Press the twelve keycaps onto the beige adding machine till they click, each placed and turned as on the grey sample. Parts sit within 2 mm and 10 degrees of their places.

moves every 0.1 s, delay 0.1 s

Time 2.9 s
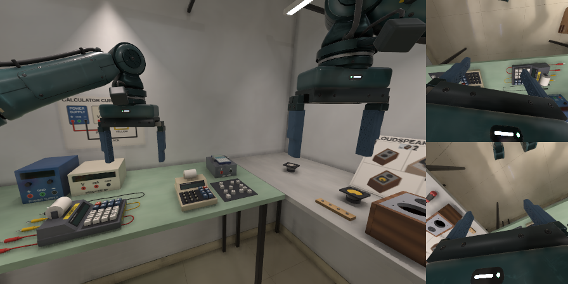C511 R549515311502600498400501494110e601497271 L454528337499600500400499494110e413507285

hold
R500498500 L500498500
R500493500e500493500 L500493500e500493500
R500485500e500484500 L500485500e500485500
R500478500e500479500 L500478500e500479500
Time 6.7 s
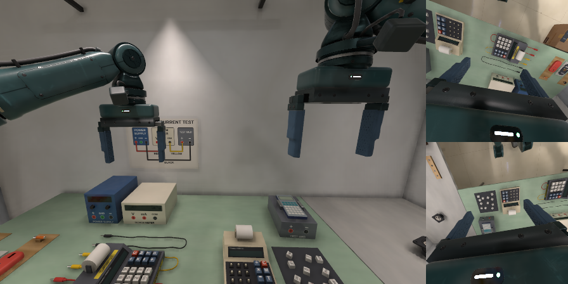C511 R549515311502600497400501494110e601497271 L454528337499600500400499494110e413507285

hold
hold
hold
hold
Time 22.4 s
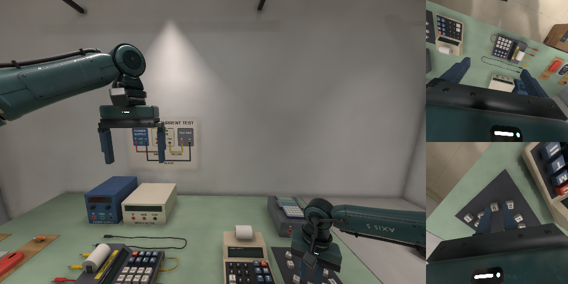C511 R570618339500600497412501548024e616542285 L454528337499600500400499494110e413507285

R500508501
hold
hold
hold
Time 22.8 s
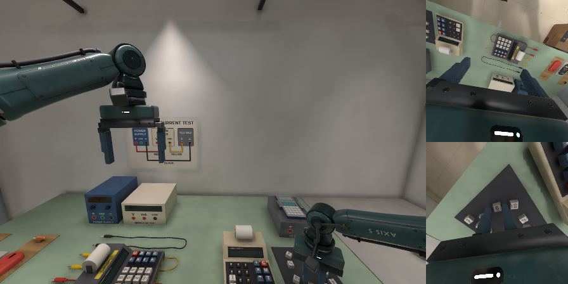C511 R572621339500600497412501548024e617543285 L454528337499600500400499494110e413507285

hold
R500505500
R500509500500499500500e497500503
R500509500
R500504500500500500485
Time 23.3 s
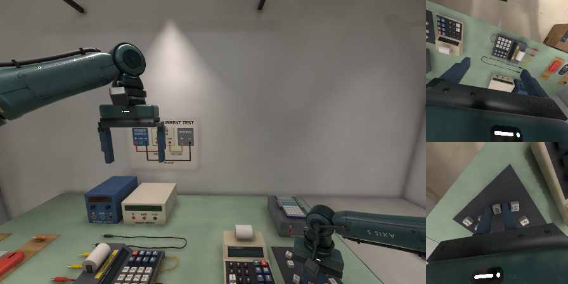C511 R572623339500600497412502548024e616542285 L454528337499600500400499494110e413506285

hold
R500501500
hold
R500499500
R500489500
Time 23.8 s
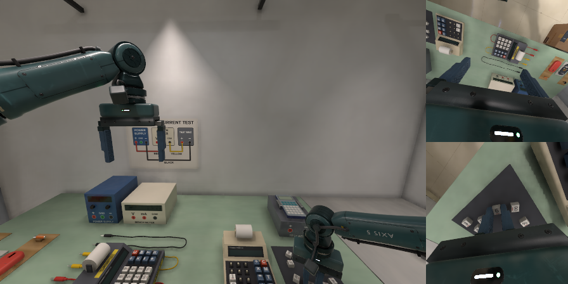C511 R572623340500600497412501548017e616542286 L454528337499600500400499494110e413507285

R499479500500502500500
R494480500500510500500
R487488502500521500500
R480492503500533500500
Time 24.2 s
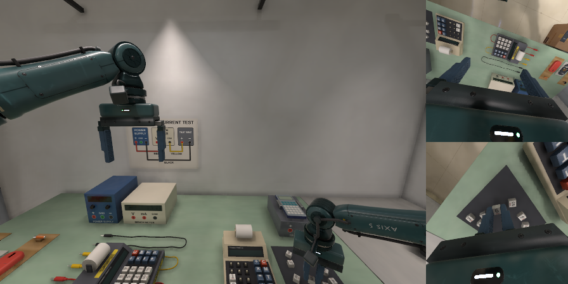C511 R570617340500600497415501553017e616540285 L454528337499600500400499494110e413507285

R475492503500542500500e486491513
R472492503500545500500
R472492504500546500500
R472493503500546500500
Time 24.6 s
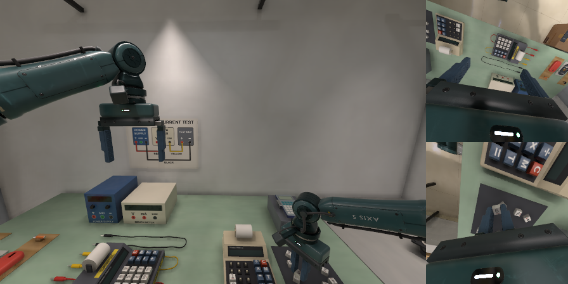C511 R560613341499600498457502590017e611537290 L454528337499600500400499494110e413507285

R472494503500547500500
R472496503501547500500e481492513
R472497503501546501500e480491513
R472498504500546501500
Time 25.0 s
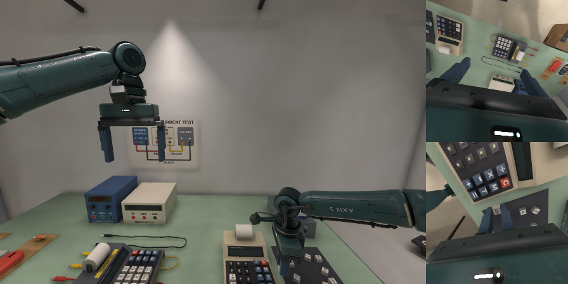C511 R548611343498600499523501597017e603535296 L454528337499600500400499494110e413507285

R473499504500547500500
R473501503500547500500
R473501503500546500500
R474501503500544500500e477495510
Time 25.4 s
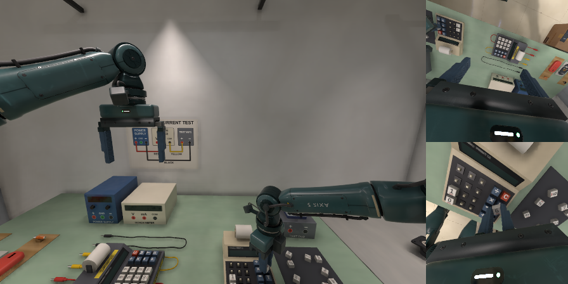C511 R537611346498600501579501561017e594533301 L454528337499600500400499494110e413507285

R477502503500540500500e478494509
R482502503501531500500
R487503501501522500500
R493506501500511500500
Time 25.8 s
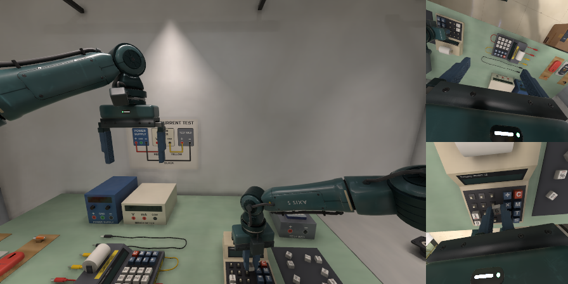C511 R528612347499600502600501508017e585532305 L454528337499600500400499494110e413507285

R498509501500504501500
R500507500
R500503499500500500500
hold
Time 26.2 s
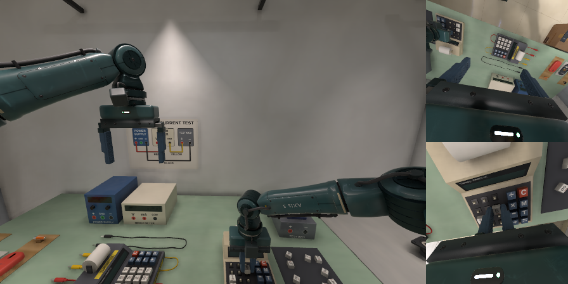C511 R526615347498600503600502497017e583533306 L454529337499600500400499494110e413507285

R500500500
hold
R501501500
R501502500
R501503500
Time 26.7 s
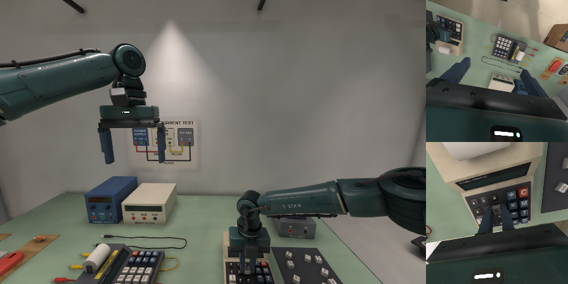C511 R526615347498600503600502498017e583533306 L454528337499600500400499494110e413507285

R500505500
R500507500
R500507500
R500505500
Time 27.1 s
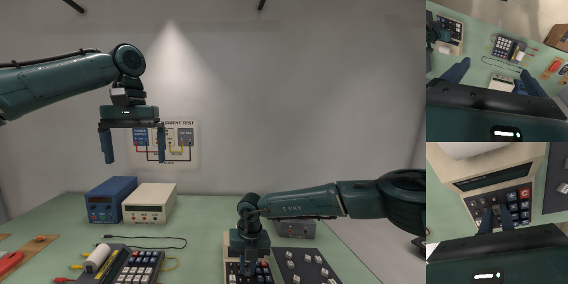C511 R526617347498600503600502498017e583534306 L454528337499600500400499494110e413507285

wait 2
R500504500500500500515
R500503500500500500504
R500502500
R500500500
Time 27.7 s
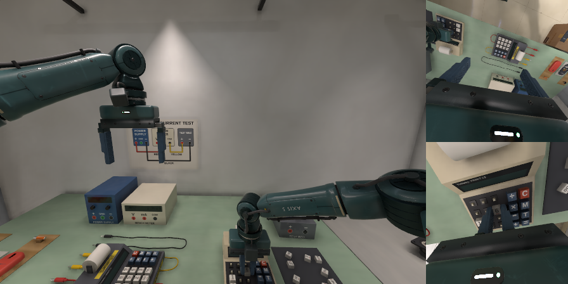C511 R526617348499600503600502497017e583534307 L454528337499600500400499494110e413507285

R500490500
R502480501500501500507
R511477505500505500500
R523483511500511500500
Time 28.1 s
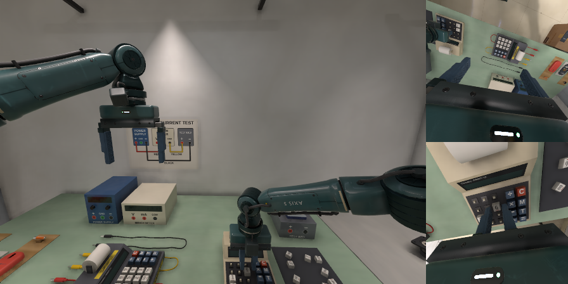C511 R527612348499600503600502496024e584532306 L454528337499600500400499494110e413507285

R537487518500518500500
R546491522500523500500
R550498524500526500500
R550508525500525500500e512506495
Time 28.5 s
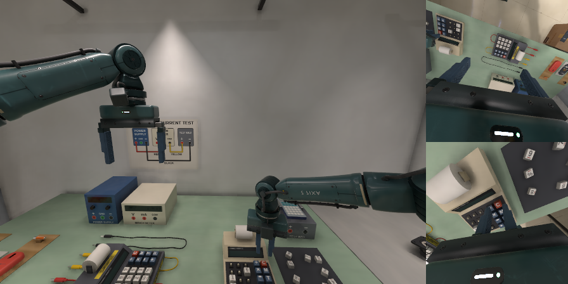C511 R544607356499600503595502468024e591530302 L454528337499600500400499494110e413507285

R550519524500525500500
R547524523500524500500
R538523518500519499500e507524501
R526519512500513499500
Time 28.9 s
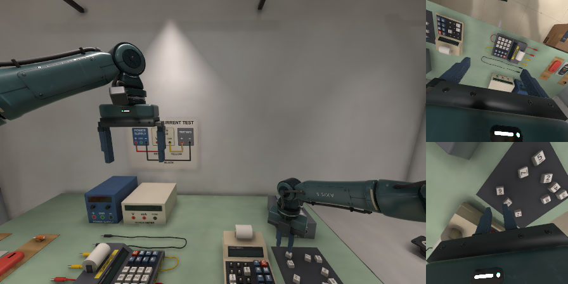C511 R564614365500600503578502437024e596535301 L454528337499600500400499494110e413507285

R513516505
R504512502501502500500
R500508500
hold
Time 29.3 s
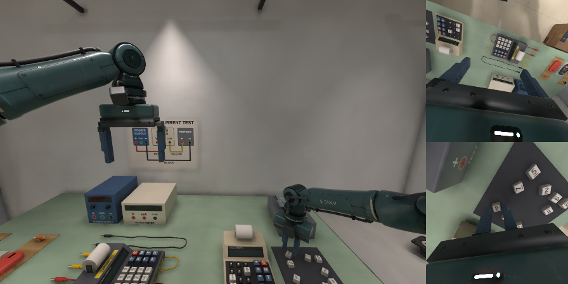C511 R569620367501600503572502431024e597541301 L454528337499600500400499494110e413507285

hold
hold
R499505500500499500500
R499510500
R499509500500499500500
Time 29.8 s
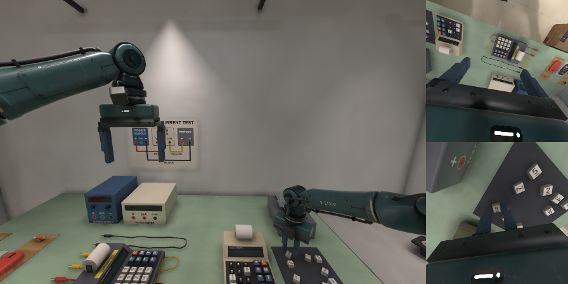C511 R569621367501600503572502431024e597542302 L454528337499600500400499494110e413507285

R499505500500499500485
hold
hold
hold
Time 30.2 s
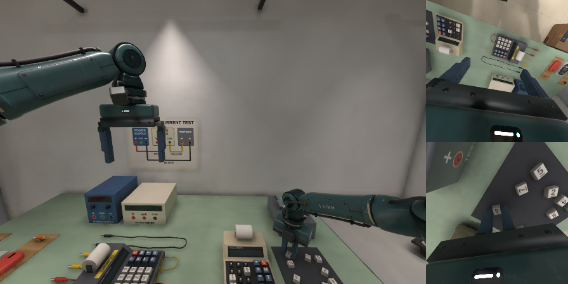C511 R569624367501600503573502432017e596543302 L454528337499600500400499494110e413507285

R500498500
R500488500
R499477499500499500500
R489471496500495500500
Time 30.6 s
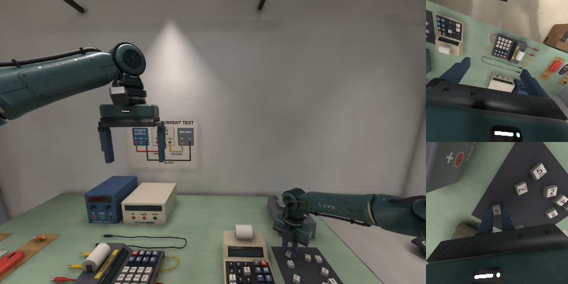C511 R569622367501600503573502432017e596542302 L454528337499600500400499494110e413507285

R477470492500489500500
R464470488500482500500
R455471485499477500500
R451480483499475500500
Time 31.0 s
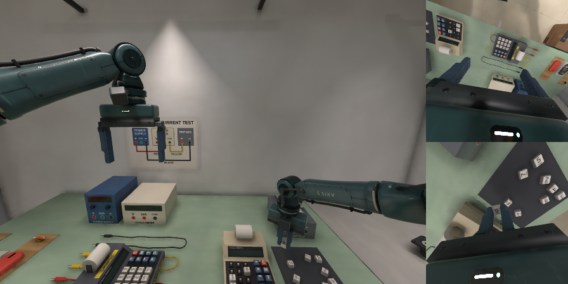C511 R560609364500600504583502444017e596536301 L454528337499600500400499494110e413507285

R450491483500475500500
R450506483500475500500e478497510
R452516483500476500500
R462520487499482500500
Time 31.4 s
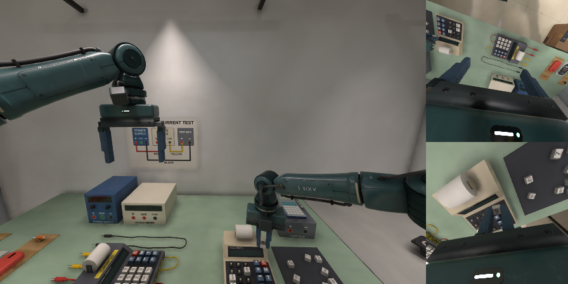C511 R538605357499600503597501478017e589532304 L454528337499600500400499494110e413507285

R475518492500488501500
R488515496500494501500
R496512498
R500507500
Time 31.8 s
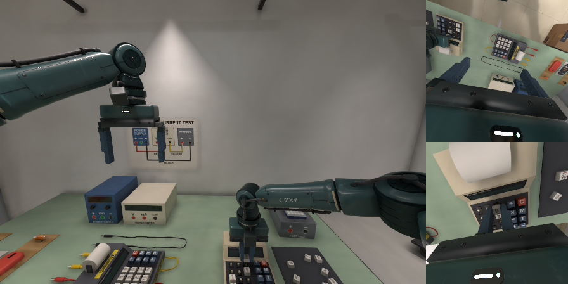C511 R526613353499600503600501498017e582536307 L454528337499600500400499494110e413507285

hold
hold
hold
R500501500
R500502500
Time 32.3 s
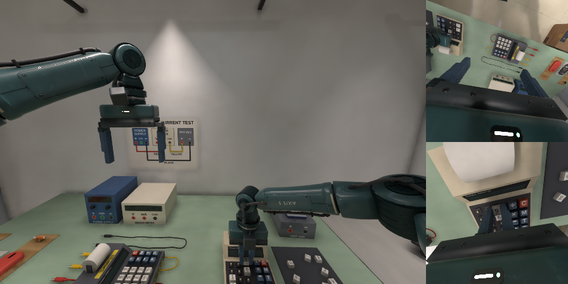C511 R526614353499600502600502498017e582537307 L454528337499600500400499494110e413507285

R500504500
R500506500
R500507500
R500507500
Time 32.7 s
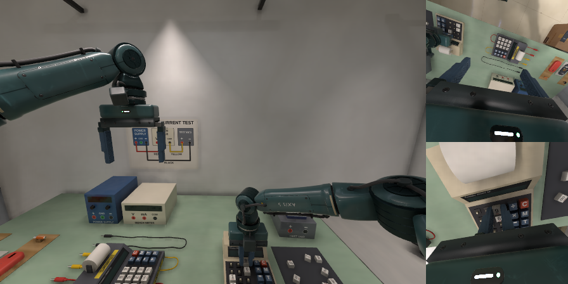C511 R526616353499600502600501498017e582537308 L454528337499600500400499494110e413507285

hold
R500504500
R500504500500499500500
hold
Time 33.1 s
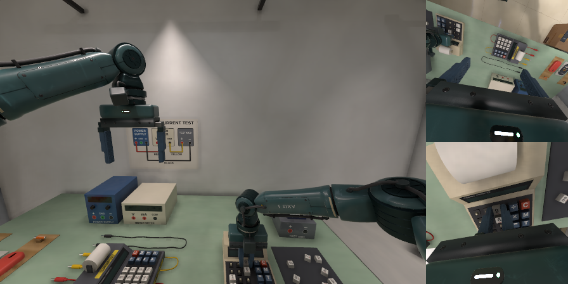C511 R526617353499600503600501497017e581538308 L454528337499600500400499494110e413507285

hold
R500503500500500500514
R500502500500500500504
R500501500
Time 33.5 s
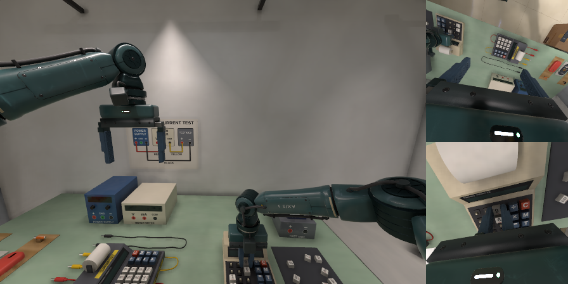C511 R526617353499600503600501498019e582538308 L454528337499600500400499494110e413507285

R499497500
R499487500
R501477500500500500503
R514479502
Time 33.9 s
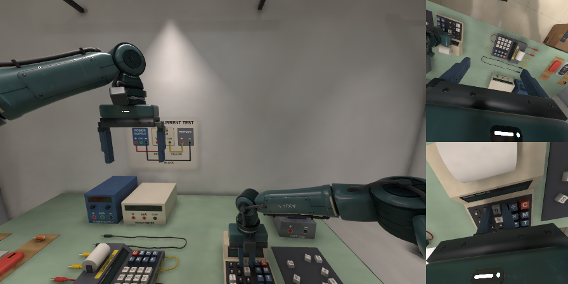C511 R526615353499600503600501498021e582537307 L454528337499600500400499494110e413507285

R530487504
R546495506
R557500508
R562510509e532506483
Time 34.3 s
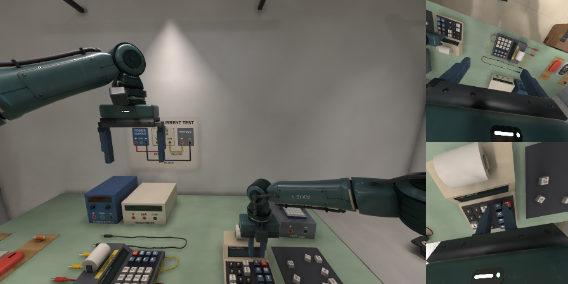C511 R537609355499600503600501498024e590534304 L454528337499600500400499494110e413507285

R561519509e527510485
R547521508e519511490
R532518505
R515515502
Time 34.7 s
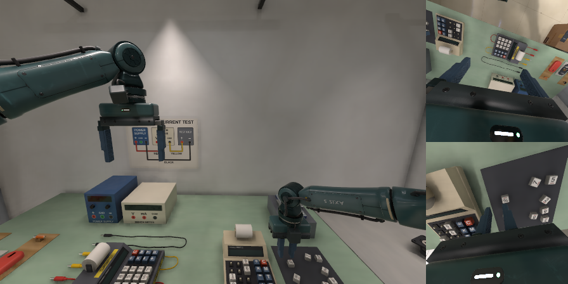C511 R562615358499600503600501498024e601538298 L454528337499600500400499494110e413507285

R505513501
R500508501
hold
hold
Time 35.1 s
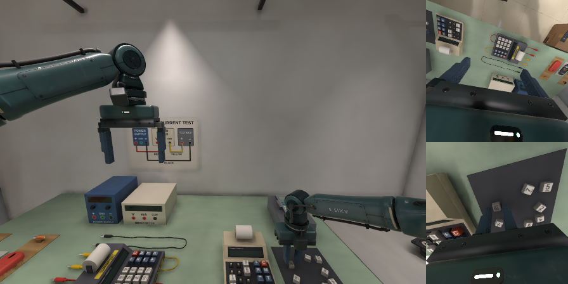C511 R566621359499600503600501498024e603541298 L454528337499600500400499494110e413507285

hold
R500505500
R500510500
R500509500
R499504500500500500485
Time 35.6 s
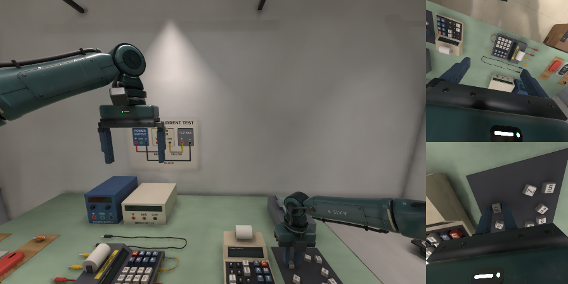C511 R566623359499600503600501498024e602542298 L454528337499600500400499494110e413507285

hold
R500501500
hold
R500499500
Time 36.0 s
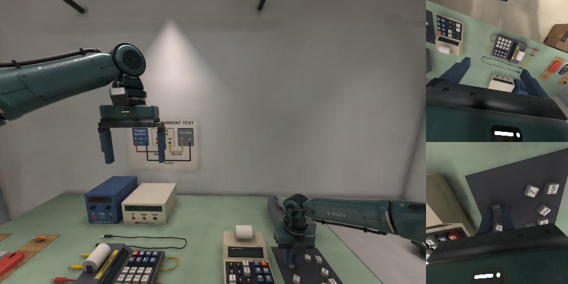C511 R566624359499600503600501498017e602543298 L454528337499600500400499494110e413507285

R500489500
R499479500500498500500
R495480498500489500500
R490488494500478500500
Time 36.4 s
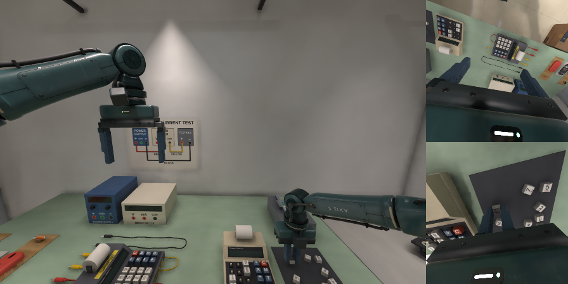C511 R565618359499600503600501501017e603541298 L454528337499600500400499494110e413507285

R485491491500466500500
R481491489500457500500
R479491488499452500500e497495501
R478492488499451500500e496494501
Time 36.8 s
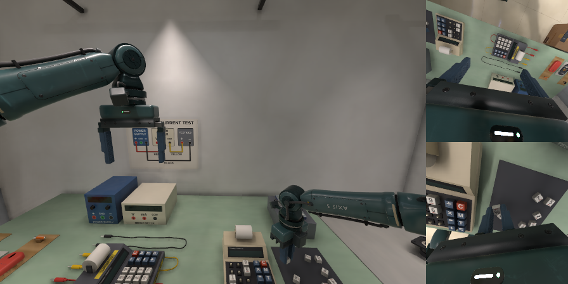C511 R558614355498600502586501552017e603539297 L454528337499600500400499494110e413507285

R479493487499452500500e497496501
R479493487500452501500e498498501
R479495488500452501500e496498502
R479496488500452500500
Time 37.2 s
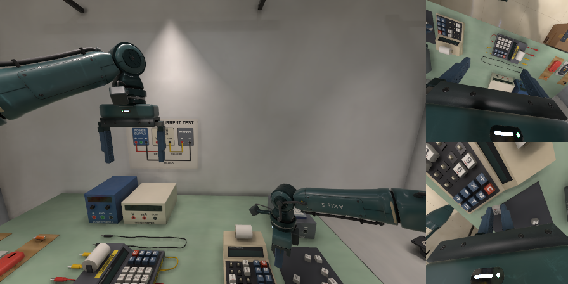C511 R548611349497600500530501595017e601537298 L454528337499600500400499494110e413507285

R479497487500452500500
R479498487499452500500
R478500488499452500500
R478501488500452500500e491500506
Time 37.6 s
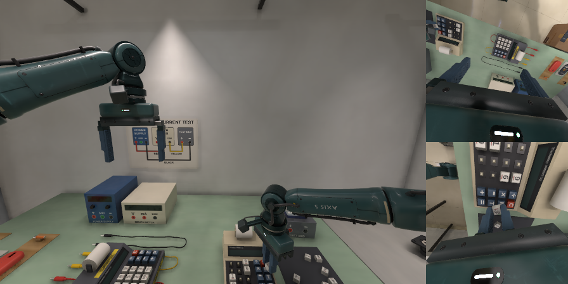C511 R539609342498600497461502592017e599537299 L454527337499600500400499494110e413507285

R479501488500451500500e491499506
R480502488500452500500e491501506
R480504488500455500500e491503506
R482504490500459500500e491503505
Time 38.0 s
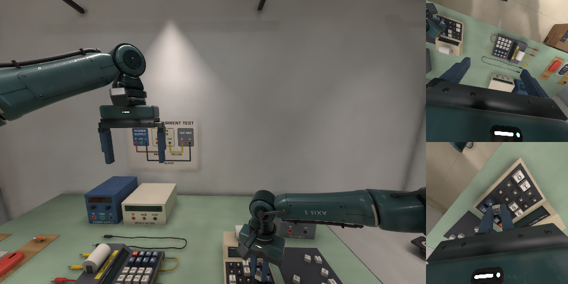C511 R531611336501600497411502545017e595538302 L454528337499600500400499494110e413507285

R486503492500467501500
R490504494500477500500
R495506497500488500500
R498509498
